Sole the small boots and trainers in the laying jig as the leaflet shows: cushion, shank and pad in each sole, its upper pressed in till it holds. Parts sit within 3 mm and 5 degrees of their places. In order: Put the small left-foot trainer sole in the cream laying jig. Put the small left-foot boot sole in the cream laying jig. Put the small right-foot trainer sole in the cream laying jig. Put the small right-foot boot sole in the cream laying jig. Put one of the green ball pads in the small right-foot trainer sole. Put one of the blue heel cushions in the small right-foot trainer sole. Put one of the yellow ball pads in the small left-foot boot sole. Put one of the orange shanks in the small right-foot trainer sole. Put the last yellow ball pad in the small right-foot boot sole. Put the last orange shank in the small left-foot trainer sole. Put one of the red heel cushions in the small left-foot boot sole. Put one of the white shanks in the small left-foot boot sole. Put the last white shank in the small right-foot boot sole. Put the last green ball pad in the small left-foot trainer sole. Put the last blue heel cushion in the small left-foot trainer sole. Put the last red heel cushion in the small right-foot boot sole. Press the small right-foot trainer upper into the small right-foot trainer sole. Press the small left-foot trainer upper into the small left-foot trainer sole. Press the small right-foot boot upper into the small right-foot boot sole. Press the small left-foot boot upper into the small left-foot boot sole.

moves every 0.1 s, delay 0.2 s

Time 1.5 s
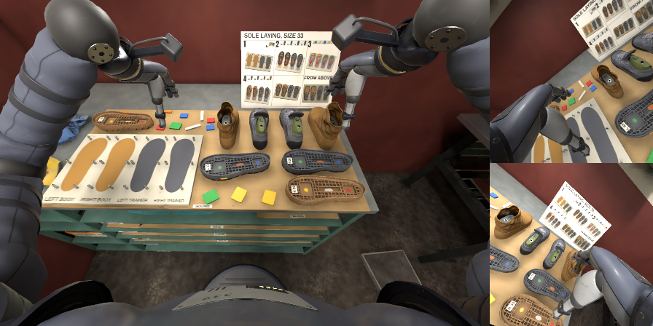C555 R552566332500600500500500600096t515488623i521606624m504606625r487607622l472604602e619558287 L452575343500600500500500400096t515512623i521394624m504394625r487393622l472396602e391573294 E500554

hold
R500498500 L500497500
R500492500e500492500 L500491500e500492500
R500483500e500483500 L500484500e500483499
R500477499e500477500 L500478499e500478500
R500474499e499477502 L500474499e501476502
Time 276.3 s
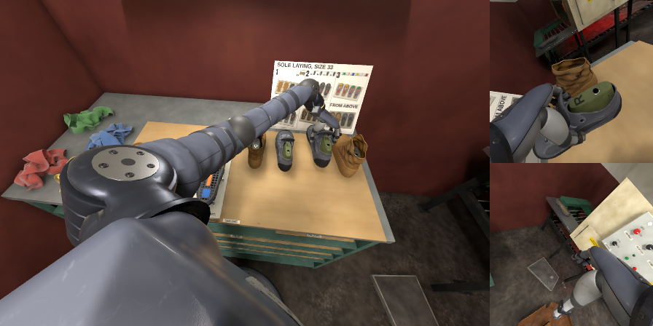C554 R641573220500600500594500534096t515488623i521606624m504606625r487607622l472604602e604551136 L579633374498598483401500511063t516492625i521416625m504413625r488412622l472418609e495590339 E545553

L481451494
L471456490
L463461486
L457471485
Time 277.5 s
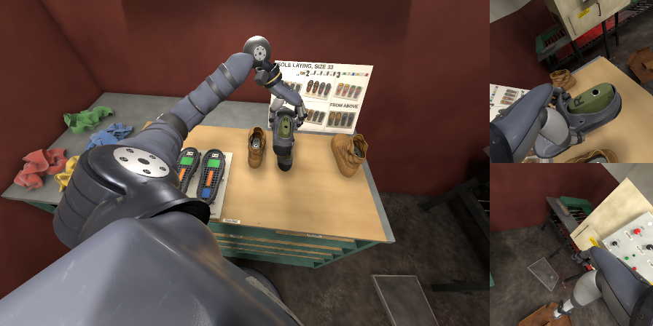C554 R641572220500600500594500534096t515488623i521606624m504606625r487607622l472604602e604551136 L527602358498599484401499512062t514492625i521416625m504413625r487412622l472418609e442592341 E545553

L448499485
L449499484e457498473
L450499483t502463493l500501500e469513469
L449502484500501501500
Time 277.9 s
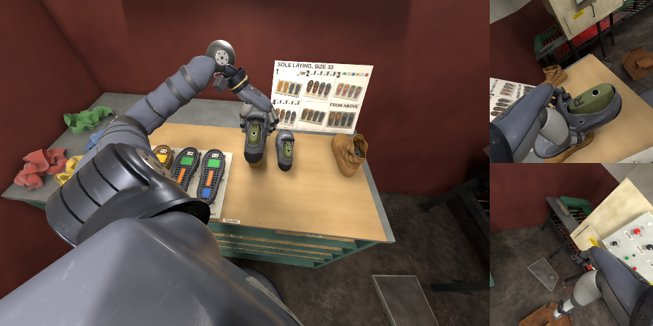C554 R641572220500600500594500534096t515488623i521606624m504606625r487607622l472604602e604551136 L507602352497599484401499512062t514492625i521416625m504413625r487412622l472418609e423587335 E545553

L448505484e476519462
L449512486e478518458
L453520487e478512457
L462531489499500502500e479507458
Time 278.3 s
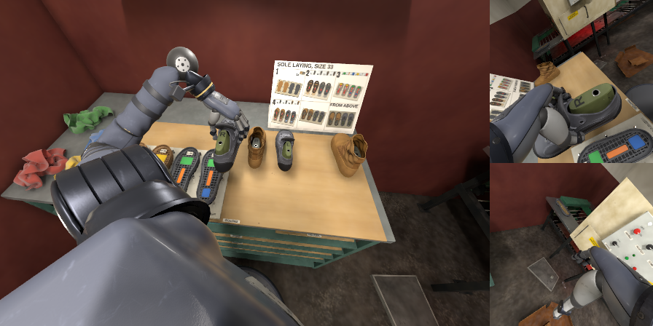C554 R641572220500600500594500534096t515488623i521606624m504606625r487607622l472604602e604551136 L482605344498599485401499513062t514492625i521416625m504413625r487412622l472418609e408598314 E545553

L471540492e486510461
L481545496500500501500e494513467
L489545498
L495536499
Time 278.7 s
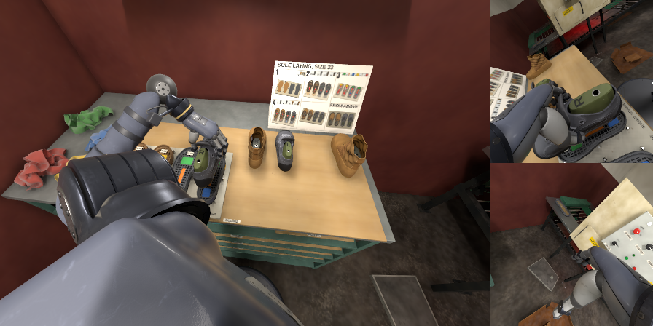C554 R641572220500600500594500534096t515488623i521606624m504606625r487607622l472604602e605551136 L470620341496599484401498513062t514492625i521416625m504413625r487412622l472418609e403601300 E545553

L499524499
L501512499t503463493l499501500
hold
hold
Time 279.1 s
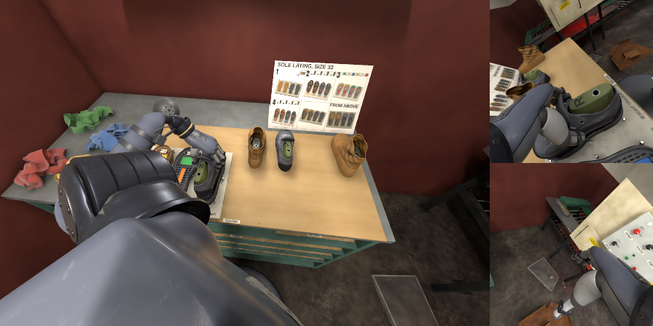C554 R641572220500600500594500534096t515488623i521606624m504606625r487607622l472604602e604551136 L468634340496599484401498513062t514492625i521416625m504413625r487412622l472419609e403605292 E545553

hold
L501502499500499500500
L502505498500498501500
L501506498
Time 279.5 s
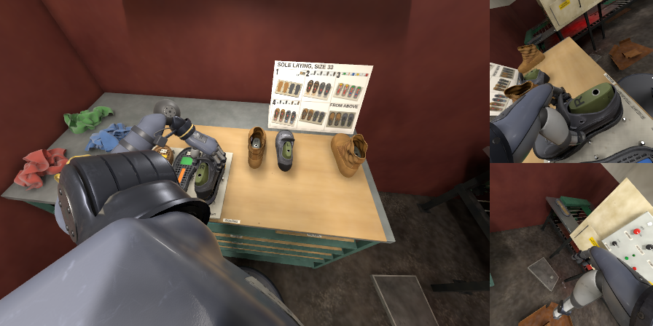C554 R641572220500600500594500534096t515488623i521606624m504606625r487607622l472604602e604551136 L468635340496599484401498513062t515492625i521416625m504414625r487412622l471419609e403606292 E545553

L501505499
L501505499
L501506499i500520498l501500500
L500506499
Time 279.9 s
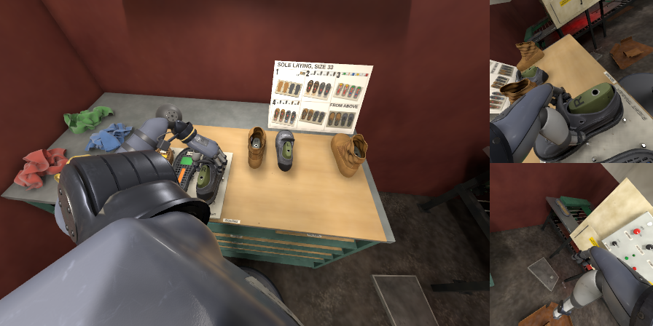C554 R641572220500600500594500534096t515488623i521606624m504606625r487607622l472604602e604551136 L468638340495599484401497511062t515492625i521416625m504414625r487412622l471419609e403607291 E545553

L500508500
L500508500
hold
hold
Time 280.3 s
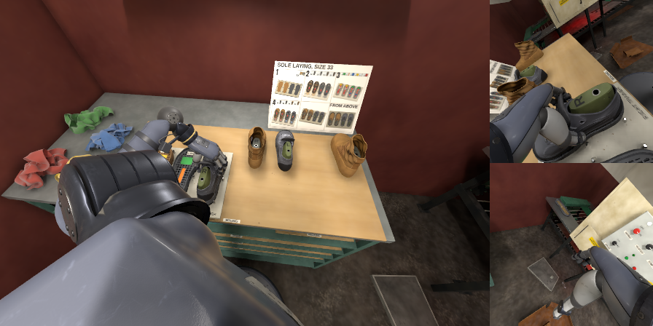C554 R641572221500600500594500534096t515488623i521606624m504606625r487607622l472604602e604551137 L469640340495599484401497511062t515493625i521417625m504414625r488413622l472419609e404607291 E545553

L501504499
L501503499
L501500499
L501496500
L501492500
L501489499
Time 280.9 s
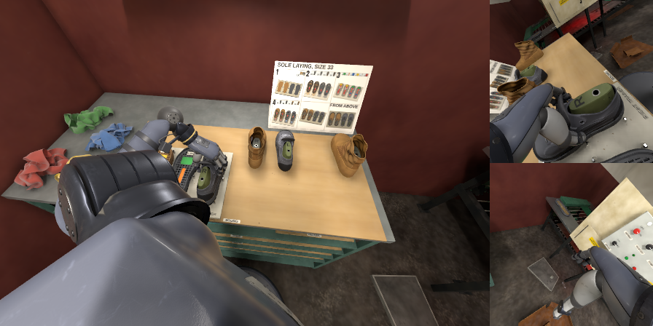C554 R641572221500600500594500534096t515488623i521606624m504606625r487607622l472604602e605551136 L469640340495599485401497511062t515493625i521417625m504414625r488413622l472419609e404607291 E545553

L500490499
hold
hold
hold
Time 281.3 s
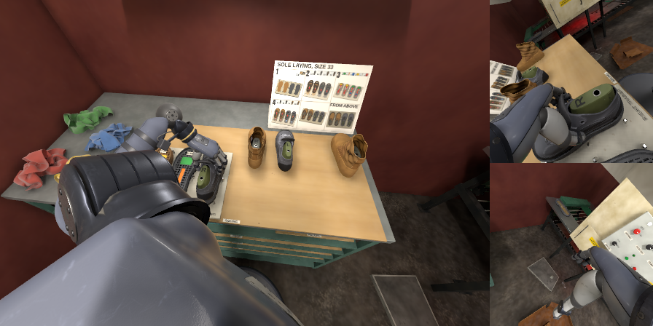C554 R641572220500600500594500534096t515488623i521606624m504606625r487607622l472604602e604551136 L469637340495599484401497511062t515492625i521417626m504414625r488413622l472419609e403606291 E545553

L499500501
L498502501499500500500
L499504501
L500506500t502472496i499514499m500508499r500504500l500501500
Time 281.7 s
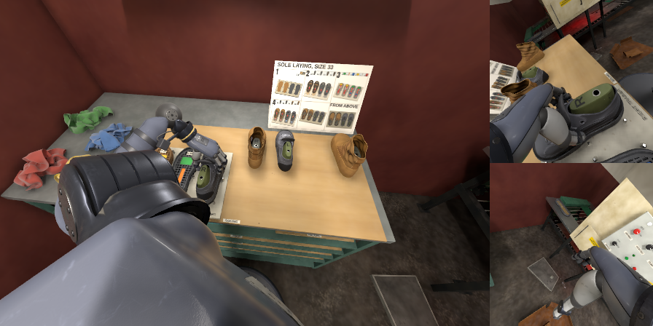C554 R641572220500600500594500534096t515488623i521606624m504606625r487607622l472604602e604551136 L468637340495599484401497511062t515492625i521417626m504414625r488413622l472419609e403606291 E545553

L500504500t500490500i500505500m500503500r500501500
Lt500501500i500499500m500499500r500499500l500499500
Lt500502500i500498500m500498500r500498500l500498500
Lt500503500i500497500m500497500r500496500l500496500
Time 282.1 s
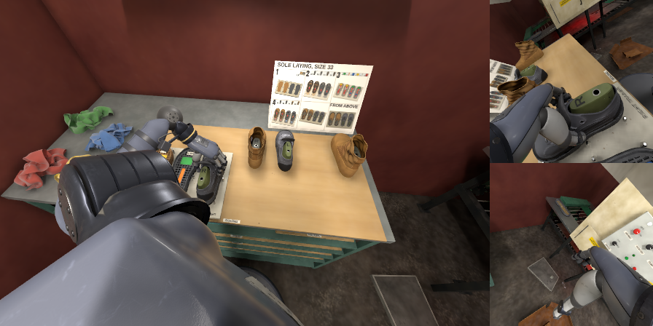C554 R641572220500600500594500534096t515488623i521606624m504606625r487607622l472604602e604551136 L468640340495598483401497511063t515493625i521416626m504414625r487413622l472419609e404607291 E545553

Lt500503500i500496500m500496500r500495500
Lt500505500i500494500m500494500r500495500l500492499
Lt500503500i500496500m500498500r500499500
L500498500t500501500r500501500
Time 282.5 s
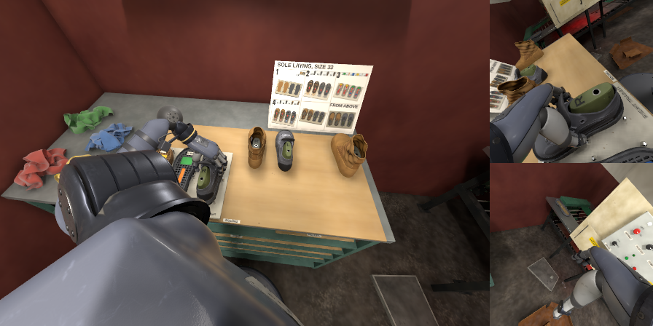C554 R641572220500600500594500534096t515488623i521606624m504606625r487607622l472604602e604551136 L468640340495598483401497511073t515498625i521411626m504408625r487407622l472413609e404607291 E545553

L500492501t500499500
L501485503
L501476504
L502468505
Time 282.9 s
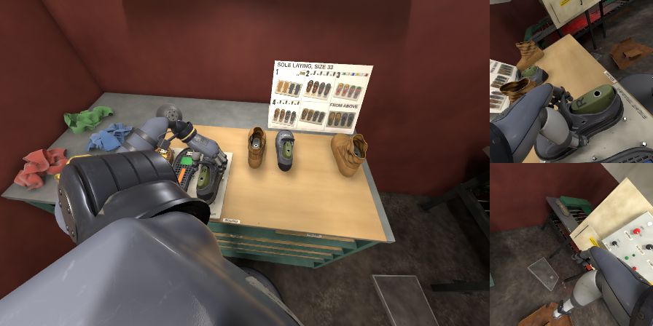C554 R641572220500600500594500534096t515488623i521606624m504606625r487607622l472604602e604551136 L468637341495598483401497511075t515499625i521409626m504408625r487408622l472409608e404606291 E545553

L502465505
L501468504
L500476504
L500484503
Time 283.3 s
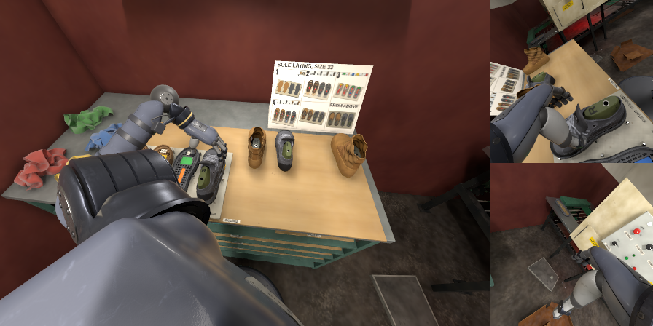C554 R641572221500600500594500534096t515488623i521606624m504606625r487607622l472604602e604551136 L469624343495599483401497511075t515499625i521409626m504408625r487408622l472409608e403603298 E545553

L500492502
L500497501
hold
hold
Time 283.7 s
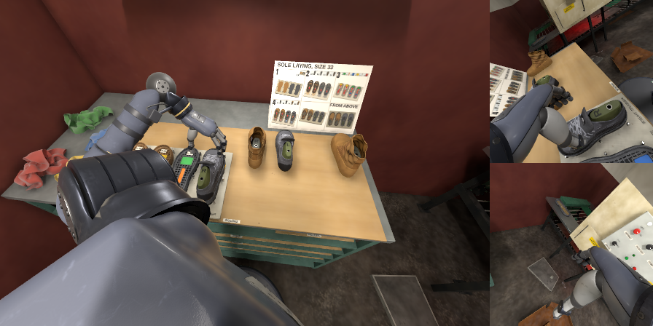C554 R641572220500600500594500534096t515488623i521606624m504606625r487607622l472604602e604551136 L469617344495598483401497511075t515499625i521409626m504408625r487408622l472409608e403600302 E545553

hold
hold
L500501500
hold
L500501500
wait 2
L502491501
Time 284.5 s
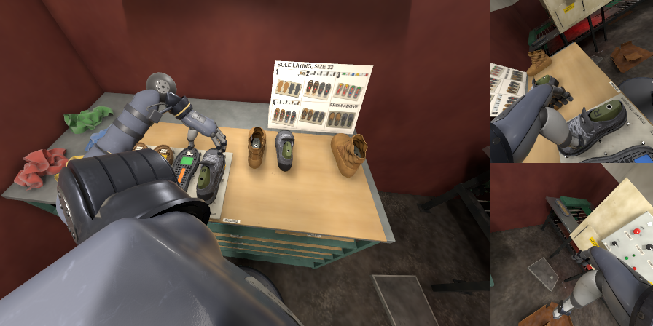C554 R641572221500600500594500534096t515488623i521606624m504606625r487607622l472604602e604551136 L469618344495598483401497511075t515499625i521409626m504408625r487408622l472409608e403600302 E545553

L508484504t500501500i500498500m500499500r500499500l500499500
L522488511500500499500
L535495517t500502500i500498500m500498500r500498500l500497499
L543498521l500497499
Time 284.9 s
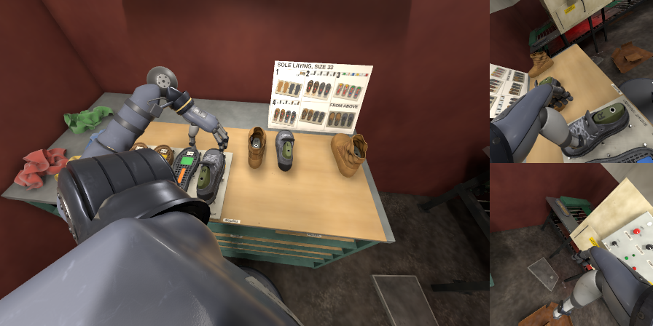C554 R641572221500600500594500534096t515488623i521606624m504606625r487607622l472604602e604551137 L472614346495598483401497511076t515499625i521408626m504408626r487407622l472408608e403599305 E545553

L546500522t500502500i500498500m500498500r500497500l500496498
L545500521500500499500r500498500
L542499521t500502500i500497500m500498500r500498500l500498499
L541499521
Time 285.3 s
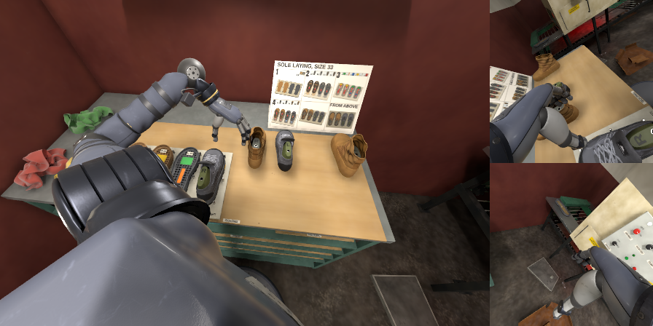C554 R641572220500600500594500534096t515488623i521606624m504606625r487607622l472604602e604551136 L490613354495598482401497512081t515501625i521406626m504406626r487405622l473406607e408590321 E545553

L541501520
L542501520t500501500i500499500m500498500r500498500l499496498
L545500521501500498500
L547499521t500502500i500498500m500497500r500497500l499496498
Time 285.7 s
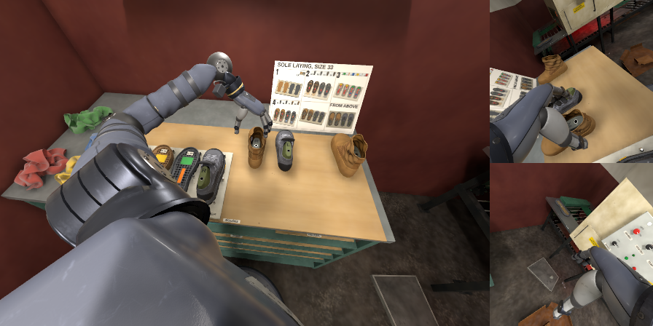C554 R641572220500600500594500534096t515488623i521606624m504606625r487607622l472604602e604551136 L508613363496598482401498512084t515503625i521403626m504404626r487404622l473405607e421586335 E545553

L547500521
L546502521t500502500i500498500m500498500r500498500l499495498
L546506521500500499500
L539515519t500502500m500498500r500499500
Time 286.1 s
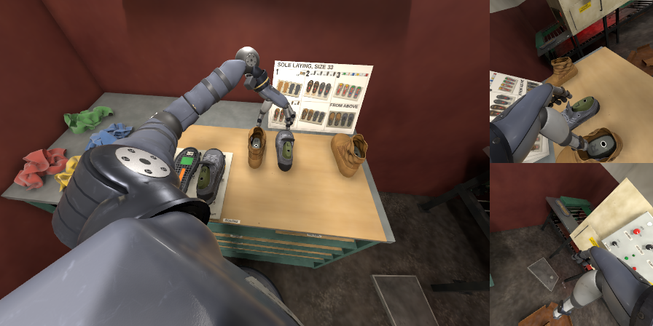C554 R641572221500600500594500534096t515488623i521606624m504606625r487607622l472604602e604551136 L531614374497598482401499512090t515505625i521400626m504401626r487400622l473403606e450591344 E545553

L528527514501500499500t500501500m500499500l500498499
L516532508
L506527503
L500517500
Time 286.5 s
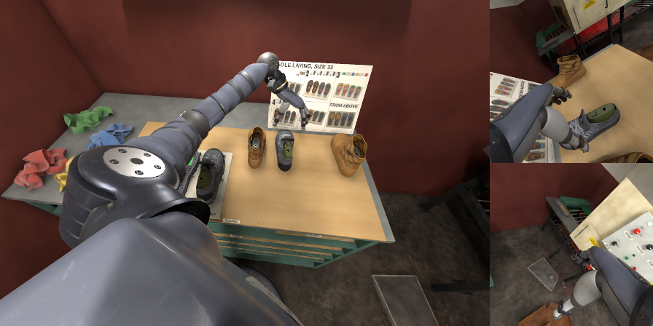C554 R641572221500600500594500534096t515488623i521606624m504606625r487607622l472604602e604551136 L544622380498598482401500512093t515507625i521400626m504399626r487399622l472400605e463592345 E545553

L499507499
hold
L500500500
hold
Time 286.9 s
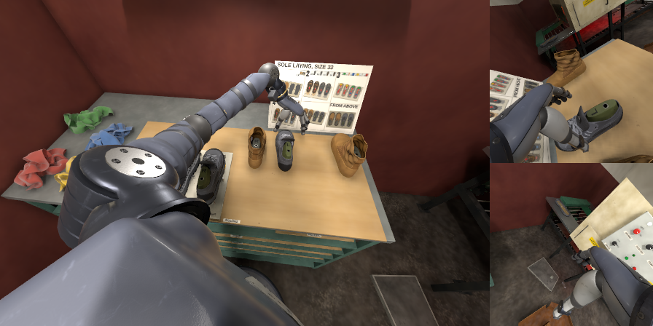C554 R641572220500600500594500534096t515488623i521606624m504606625r487607622l472604602e604551136 L545628380498598483401500512092t515507625i521400626m504400626r487399622l472399604e464595343 E545553

L500504500
L500511500
L501521499t500499500l500501500
L501529498t500494502i500503501m500502500
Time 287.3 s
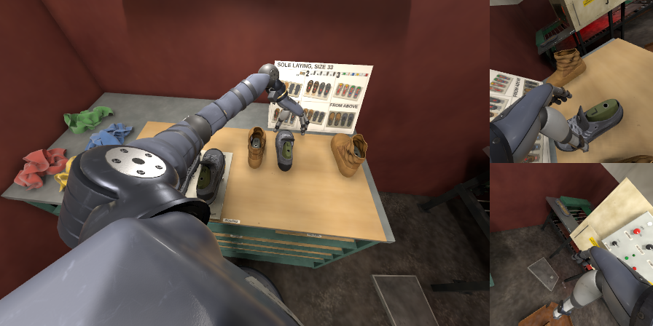C554 R641572220500600500594500534096t515488623i521606624m504606625r487607622l472604602e604551136 L545630381498598483401500512092t515507625i521400626m504400626r487399622l472399604e465595343 E545553

L501533497t500496500i500504500m500504500r500504500l500502501
L500532496t500491502i500505501m500502500l500502501
L500527496t500501499i500499499m500502500r500501500l500503502
L500521497t500500499i500499500r500502500
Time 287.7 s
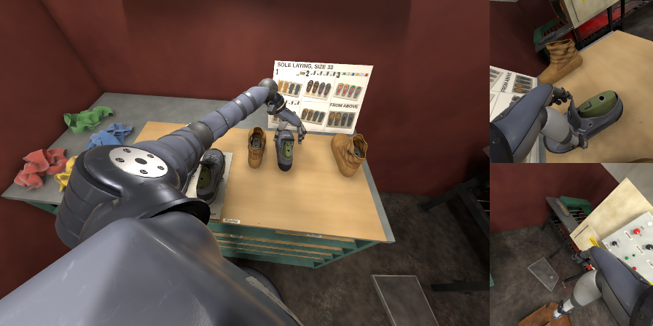C554 R641572220500600500594500534096t515488623i521606624m504606625r487607622l472604602e604551136 L545644379498598482401500512083t515501626i521404626m504402626r487403622l472401605e465600340 E545553

L500514498t500487501i500506501m500505500
Lt500501500i500501500m501500500
Lt500491501i500505500m500503500
Lt500484500i500507500m500504500r500504500l500503501
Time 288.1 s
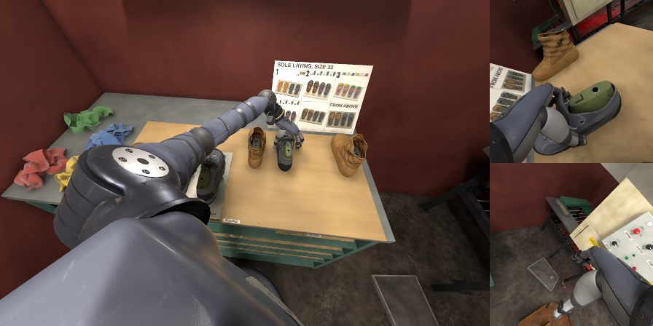C554 R641572220500600500594500534096t515488623i521606624m504606625r487607622l472604602e604551136 L545650378498598482401500512075t515496626i521406627m504405626r487404622l472403606e466602339 E545553

Lt501473499i499513501m500508500
Lt501470497i499513501m500507500
Lt502472495i499515499m500508499r500505500l500502501
Li500515499
